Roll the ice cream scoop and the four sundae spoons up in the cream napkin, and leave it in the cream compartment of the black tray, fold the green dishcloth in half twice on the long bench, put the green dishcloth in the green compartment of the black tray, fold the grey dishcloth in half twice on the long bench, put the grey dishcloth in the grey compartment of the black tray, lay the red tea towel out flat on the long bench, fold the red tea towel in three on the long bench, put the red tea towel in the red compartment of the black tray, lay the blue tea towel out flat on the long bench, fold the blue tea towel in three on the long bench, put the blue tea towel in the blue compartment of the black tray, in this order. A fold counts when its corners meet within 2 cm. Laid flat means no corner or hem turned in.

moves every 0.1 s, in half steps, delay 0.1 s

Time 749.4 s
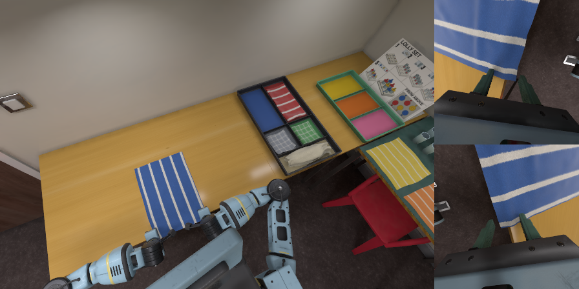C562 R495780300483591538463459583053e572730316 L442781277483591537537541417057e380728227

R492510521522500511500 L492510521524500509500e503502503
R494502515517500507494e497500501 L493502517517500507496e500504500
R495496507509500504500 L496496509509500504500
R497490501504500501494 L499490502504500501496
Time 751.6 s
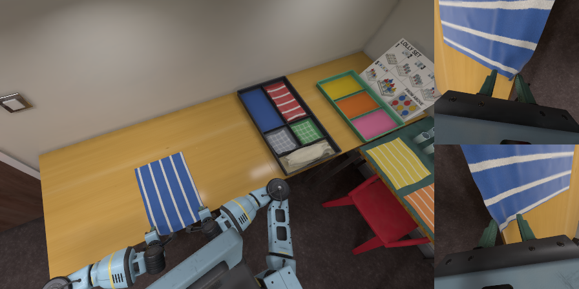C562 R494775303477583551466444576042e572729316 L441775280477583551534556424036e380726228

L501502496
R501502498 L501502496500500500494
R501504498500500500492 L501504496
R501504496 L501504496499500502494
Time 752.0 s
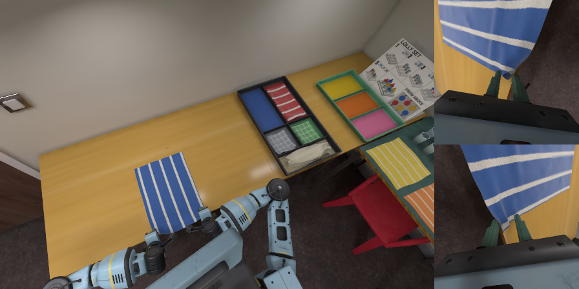C562 R494775303477583551466444576034e572729316 L441776279477583551534556424024e380727228

R501504496500500500492 L501504496
R501504496 L502504494500500500494
R500504496500500500492 L502504494
R500504494 L502504494498500499496
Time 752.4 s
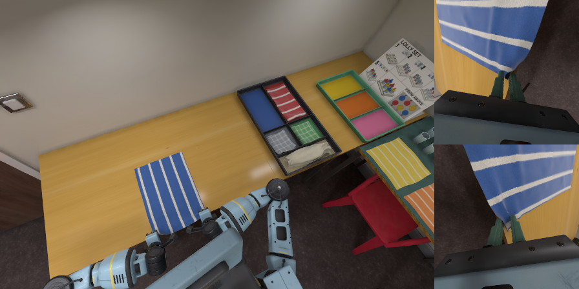C562 R494776302477583551466444576018e572730316 L442777278477583551534556424012e380727228

R503504493498500499496 L502504494
R504506495 L501504496500500500497
R501506496500500500497 L501504496
hold
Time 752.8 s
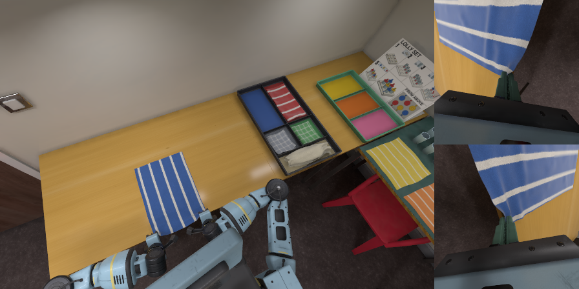C562 R495777301477583551466444576002e571730316 L442777277477583551534556424002e380728228

R501500498
L500500500500500500497
hold
hold
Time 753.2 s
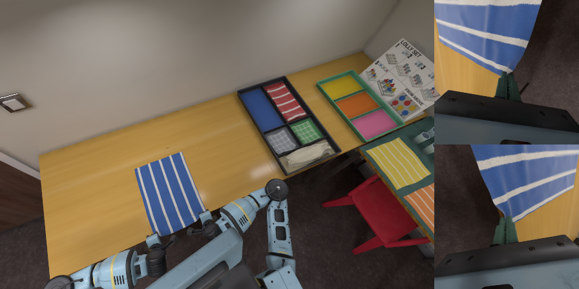C562 R495778301477583551466444576002e571730316 L442778277477583551534556424002e380728228

R499494504496500499500 L499494502496500499500
R498486506493500497500 L497486503493500497500
R498478506489500496500 L495478507489500496500
R500472506488500493500 L496472509488502493500
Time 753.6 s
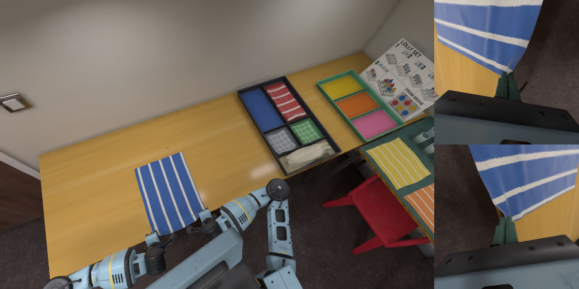C562 R494776301478585548466448578002e572729316 L442776277478585547535552422002e380727228

R498470510486500492500 L496470511486500492500e498472495
R496472511484500492500 L496472511483500493500
R494476515481500493500 L495474513481500493500
R492476516479500492500e498480499 L494476515480500490500
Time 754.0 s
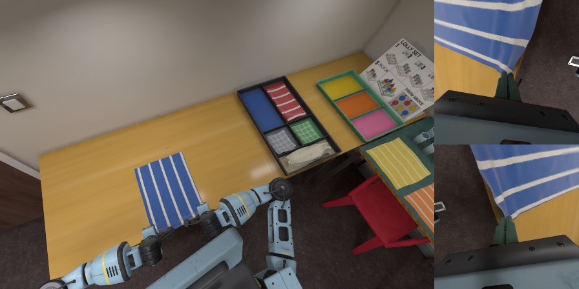C562 R494769303483591538463459583002e572725316 L441769280483591537537541417002e380722227

R492476516479500492500 L493478517480500490500
R492476516480500490500 L492478516479500492500
R493476519480500490500 L491478518479500492500
R493476519481500493500 L491480518481500493500
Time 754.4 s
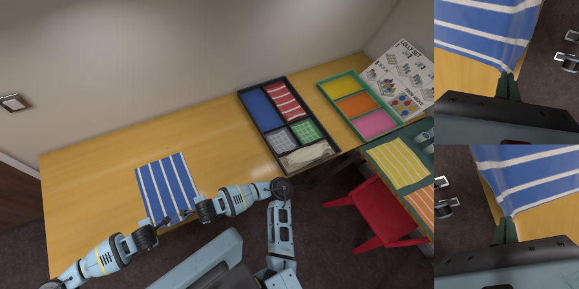C562 R492764307490597523461475588002e571722316 L439764283489597523539525412002e381719228

R492482514485500494500 L492482514486500492500
R495488509489500496500 L494486510490500494500
L496492505
R500498500498500499500 L499498502498500499500
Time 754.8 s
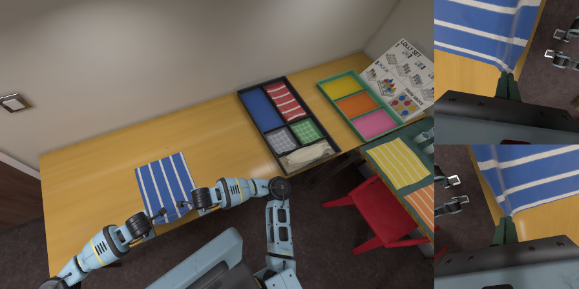C562 R491761310494599513460486590002e569721316 L438761286494599513540514410002e382718230

R500500500
hold
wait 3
B504500500
B516500499
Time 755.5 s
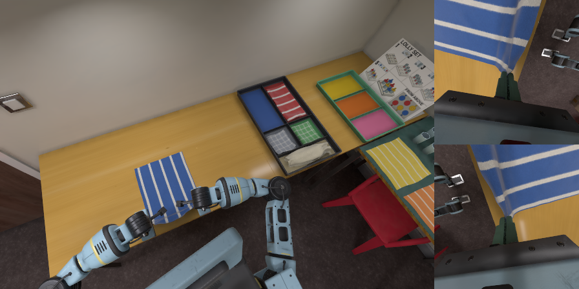C562 R491761310494599513460486590002e569721316 L438761286494599513540514409002e382718230

B532500499
B545501498
B551501498
B550501498
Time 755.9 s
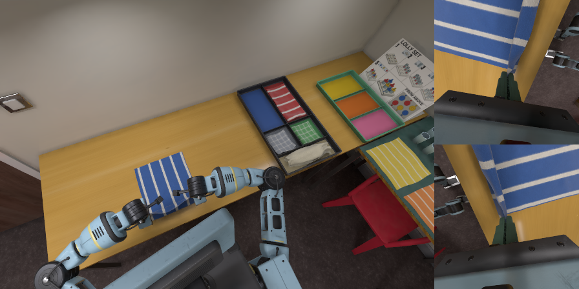C562 R485761324494599513460486591002e564721326 L432761300494599513540514409002e377718241

B542500498
B528500499
B511500500
L503496493
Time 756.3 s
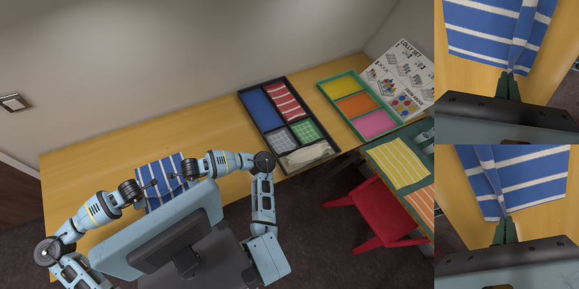C562 R478761339494599512461486591002e557721343 L425761316495599512539513409002e370718259

hold
hold
R499502504
hold
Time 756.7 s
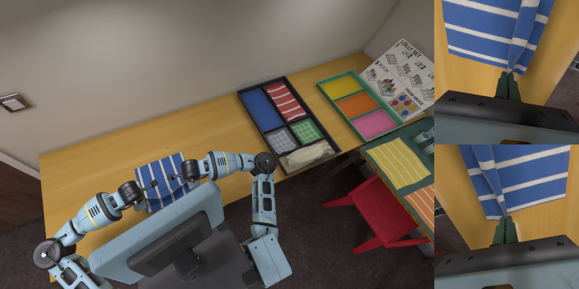C562 R479761338494599513461486591002e557721343 L426761314495599513539514409002e370718258

hold
hold
hold
hold
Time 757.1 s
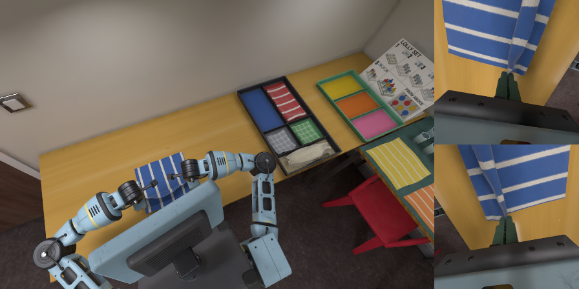C562 R479760338494599513461486591002e557720343 L426761314495599513539514409002e370718258

hold
hold
R499504504494500498500 L499504504494500498500
R497508507489500496500 L497508507489500496500
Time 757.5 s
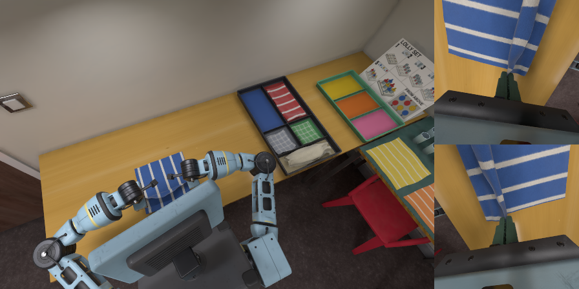C562 R479761338494599512461486591002e557720343 L426761314495599513539514409002e370718258

R496514511482500491500 L496514509481500493500
R493516512478498489500 L496516511478500489500
R492518514476498489500 L493518512476500489500
R492518516476500489500 L492518514476500491500
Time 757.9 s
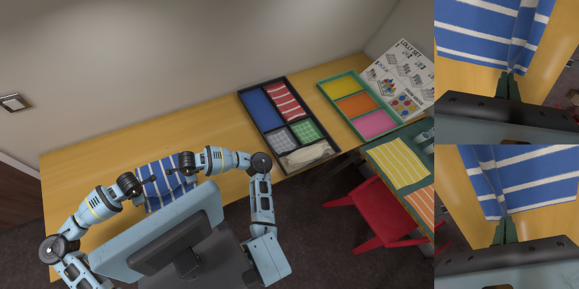C562 R478763340501600498460502591002e554723343 L425764316501600498540498408002e372720261

R492518516476500491500e472500500 L492518514476498491500
R492518516476500491500e470494499 L494518515476498491500
R492518514476500489500e468496498 L494518515476500491500e522502521
R491520512476498489500e465498497 L494520515476500491500e524494522
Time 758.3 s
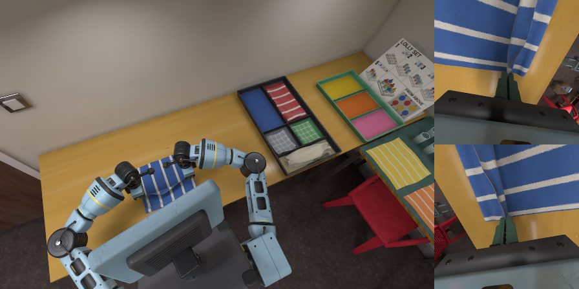C562 R476767344509598480461522589002e548723343 L423768320509598480540478411002e376724266

R493520512476498489500e463496496 L493518512476500489500e525490523
R494520510476500489500e461496496 L494518510476500489500e527492523
R494520510476500489500e460498493 L496518511476500489500e532496528
R496522511476500491500e456502492 L496520511476500491500e537500532
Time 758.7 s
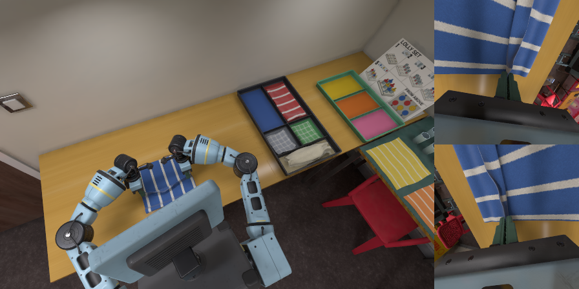C562 R474772346517591463463541583002e539723342 L422772322517591463537459417002e381722271

R496522511476500491500e452506490 L494520510476500491500e540508530
R496520511478500489500e447510488 L494522510478500491500e543512532
R496516509482500491500e451510487 L496520509481500493500e540512529
R498512506488500493500e464508488 L500512506487500495500e532508523
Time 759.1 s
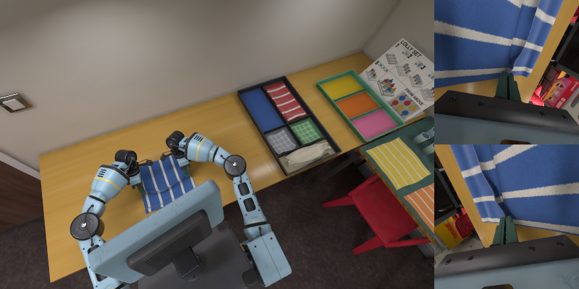C562 R473776349524582448466557575002e529724340 L421776325523582447533443425002e390723278

R499506502 L501506503493500497500e518504509
R500500500498500499500
hold
hold
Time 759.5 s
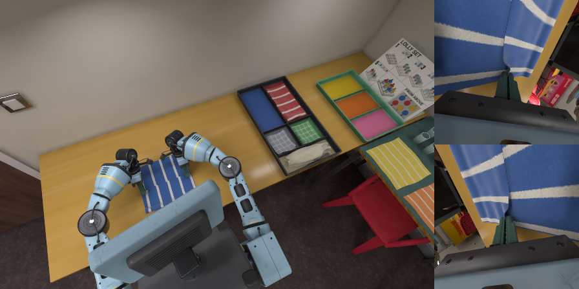C562 R473777349525579444468561572002e524725339 L421777325525579444532438428002e394725281

hold
R501498498500500500514 L501498496500500500514
R502496494500500500516 L503496493500500500516
R504494491 L502494490
R503494493e507490503 L501494492
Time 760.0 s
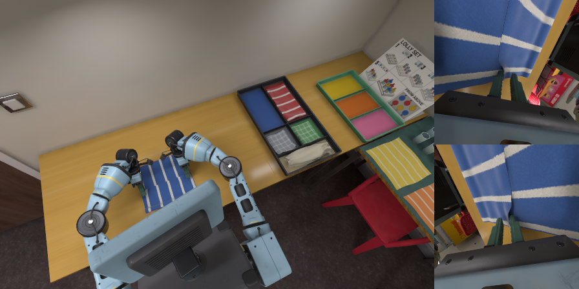C562 R473777349525579444468561572018e525725339 L421777325524579444532439428018e394724280

R500488500e498484499 L500488500
R495484507 L497484507
R493482512 L495482513
R495482513500500500505 L493482512500500500505
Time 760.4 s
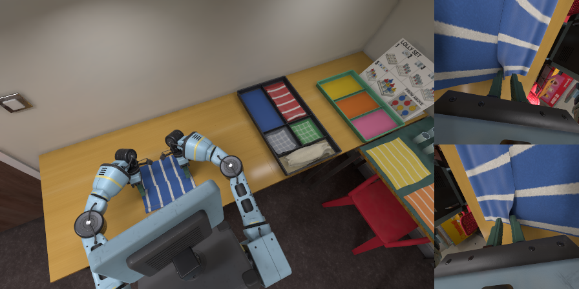C562 R473774348525579444468561572018e525722339 L421775324525579444532439428018e393723280

R497482514 L493482512
R496482511 L495482513
R496486509506500502500 L496482511507500503500e504480501
R498486510515500506503 L496480509515500506503e487468490
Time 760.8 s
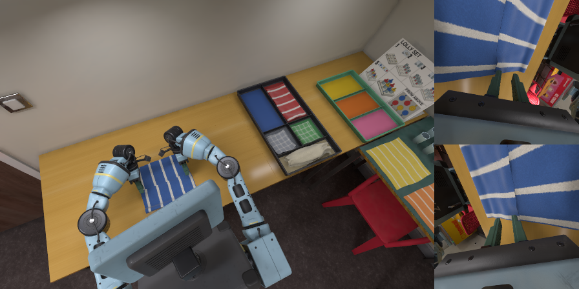C562 R472770351525579444468561572023e521721338 L420771327525579444532439428023e396722282

R496480511524500511500 L496476511522500509500
R493474512529500513505 L495474513527500513505
R492466516531500514500 L493466517533500515500
R492466516531500514505 L492466516533500515505
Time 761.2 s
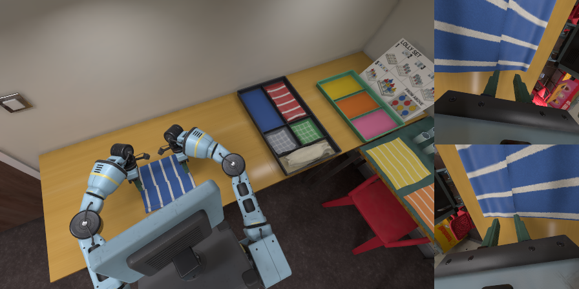C562 R471766354519588457464547581031e528715339 L419766330519588457536453420031e392714278

R492462521533500515500 L490462520534500513500
R491458522533500515506 L491460524532500512505
R491458524531500514500 L490458526531500514500
R489460524529500513500 L491460524531500514503
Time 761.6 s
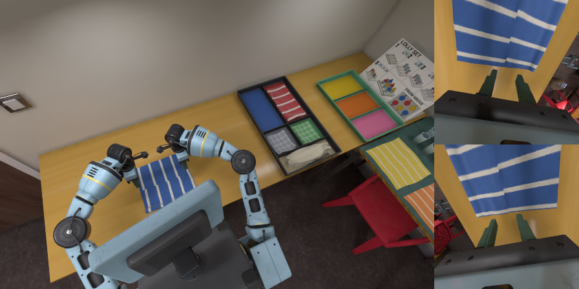C562 R469758358509598480460522589042e536706339 L417758334509598480539478411041e387705272

R491466518525500512500 L491466518526500510500
R494474510518500509500 L493476512519500507500
R498486506509500504500 L496488509
R499496502504500501505 L499498504504500501500
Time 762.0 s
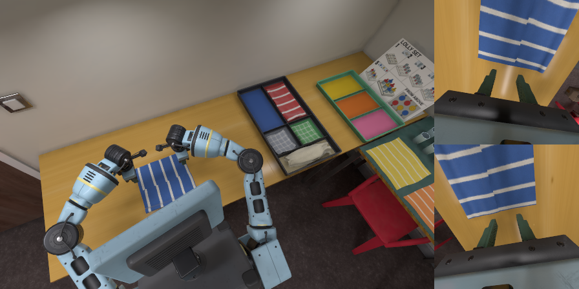C562 R468751362500600499459501591042e540700338 L415750338501600499540499409044e385699268

hold
R500500500500500500497
hold
hold
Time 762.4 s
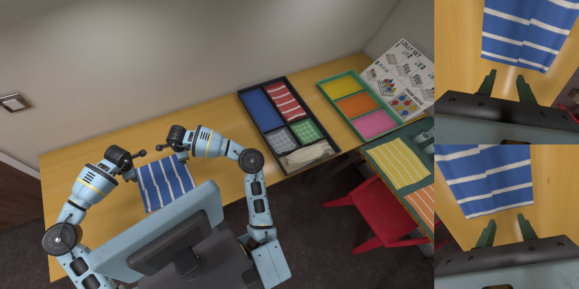C562 R467750362500600501459499591046e541699338 L415750339500600501540501409044e384699267

hold
B496500500
B484500500
B468500500
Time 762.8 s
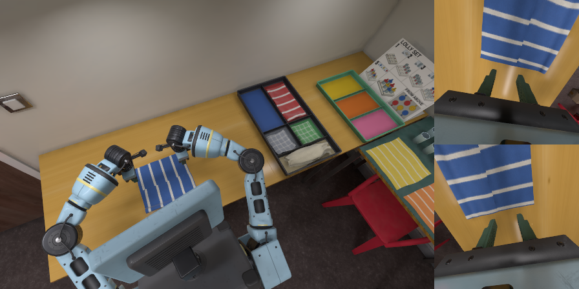C562 R468750361500600500459500591044e541699337 L415750338500600500540500409044e385699267

B454501500
B448501501
L501498496500500500500 B449500501
B457500500
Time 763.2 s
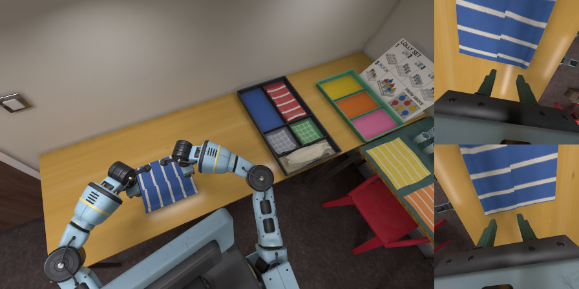C562 R475750342500600501459499591044e548699321 L423750319500600501540501409044e391699251

B470500500
B487500500
hold
hold
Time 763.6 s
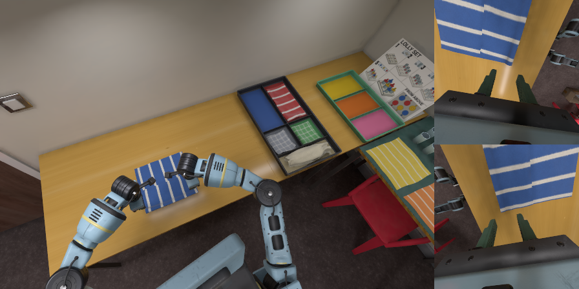C562 R480749332500600501459499591044e553699308 L428749308500600501540501409044e397699238

hold
hold
hold
hold
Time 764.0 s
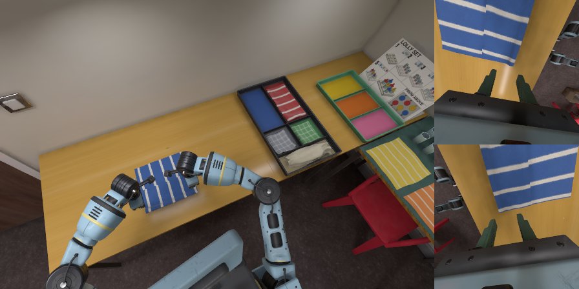C562 R480750333500600500459499591044e553700309 L427750310500600500540500409044e397699239

L499500502
hold
hold
R499512502 L499510502
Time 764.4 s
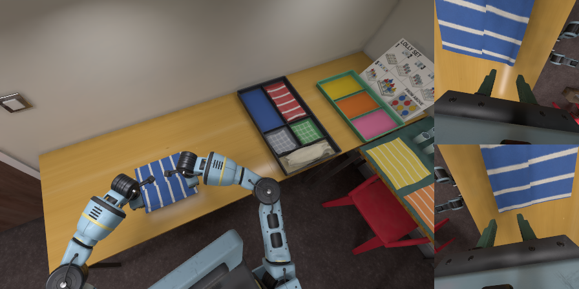C562 R480750333500600500459500591044e553699309 L427750310500600500540500409044e397699239

R498524506 L499524504
R498538510 L497540507
R499546513 L496550511
R498552512 L496554511
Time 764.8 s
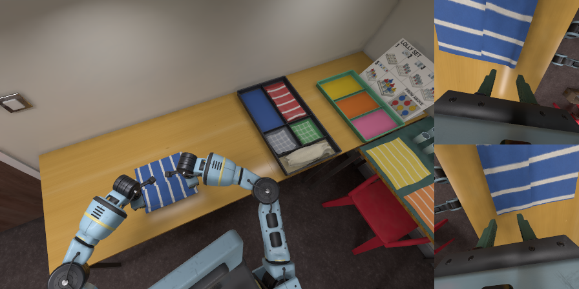C562 R479756334500600500459500591044e553702310 L427756311500600500541500409044e397702239

R496552511 L497554514
R496552509 L498552512
R496552509500502500500 L498550510
R497552507 L499552508
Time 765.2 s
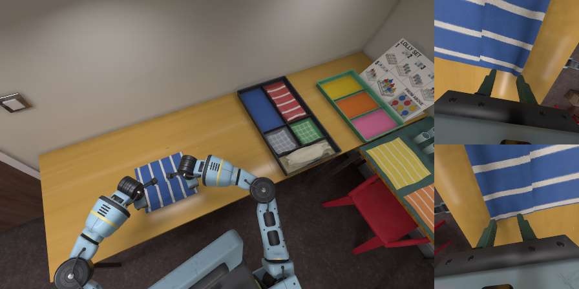C562 R479767337500600500459500591044e552708311 L426768313500600500541500409044e397708242

R497550503 L500552506
R499542502 L499542504
R500530500 L500532500
R500514500 L500516500
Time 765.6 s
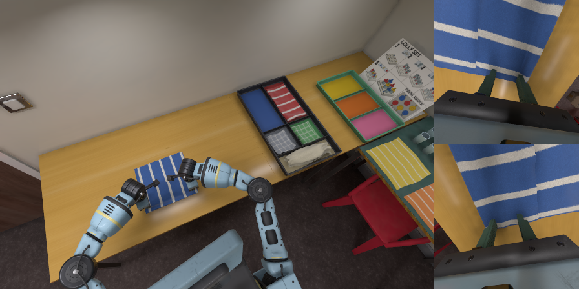C562 R478777338500600500460500591044e551713312 L426778315500600500541500409044e397713244

hold
L500500500
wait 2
R500502500 L500502500
R500504500 L500504500
R500504500 L500504500
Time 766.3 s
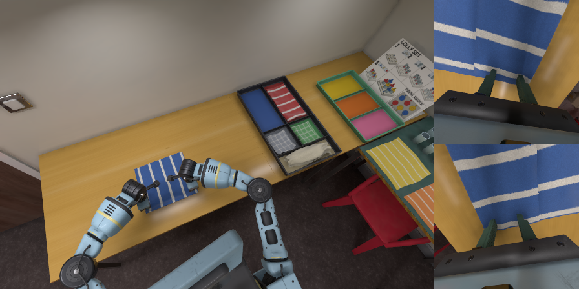C562 R478779338500600500459500591044e551714313 L426779315500600500540500409044e397714244

R501504498 L500504500
R502504494 L502504494
R506506490 L504504489
R508506484 L507504481
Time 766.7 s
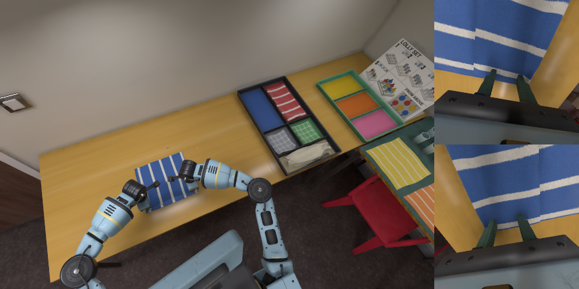C562 R479779337500600500459500591044e551715313 L426780314500600500540500409044e396715243

R511504476 L509504476
R512504475 L513504473
R512504475 L513504473
R512504475 L510504474
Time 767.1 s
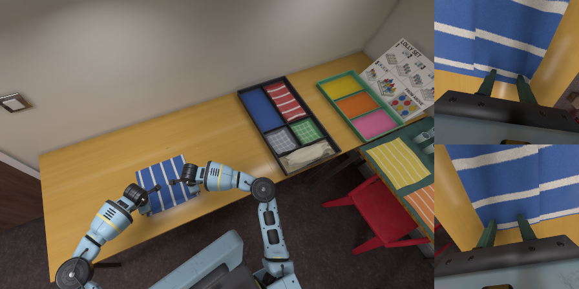C562 R480779333500600501459499591044e554714313 L428780310500600501540501409044e394714241

R512504475 L510504474
R513504473 L513504473
R513504473 L513504473
R512504475 L510504474
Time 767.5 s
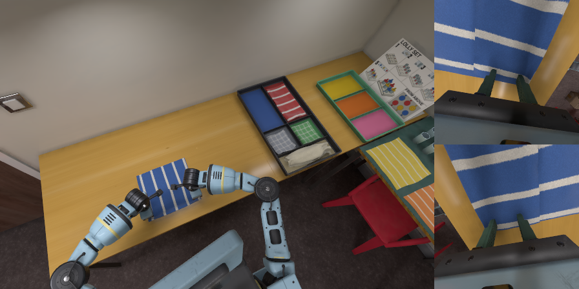C562 R483779327500600501459499591044e558713313 L431780304500600500540500409044e391713239

R510504474 L510504474
R510504474 L511504472
R512504475 L513504473
R512504475 L513504473
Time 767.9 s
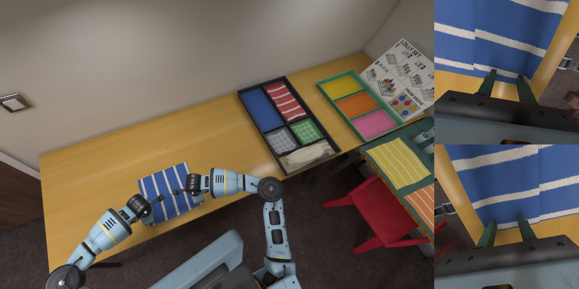C562 R485779322500600501459499591044e561712313 L433780299500600501540501409044e389712236

R513504473 L513504473
R513504473 L510504474
R512504475 L510504474
R512504475 L513504473
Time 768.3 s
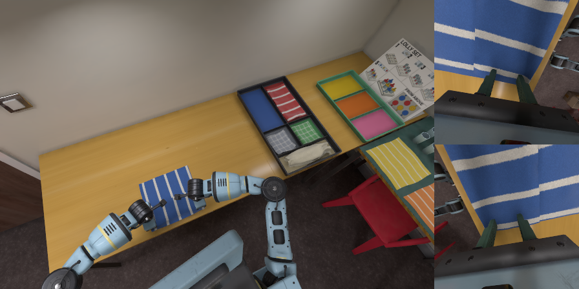C562 R488779316500600501459499591044e564712313 L436780293500600501540501409044e387712234

R512504475 L513504473
R512504475 L510504474
R512504475 L510504474
R510504480 L509504478
